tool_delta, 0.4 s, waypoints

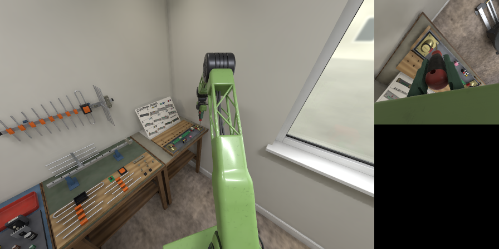R 125 597 994, 0 100 0, 34 0 -94, 32. Base. Camera 760, 0 56 83, 100 0 0

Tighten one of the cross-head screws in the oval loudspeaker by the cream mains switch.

R500500495500500500468 B500500500
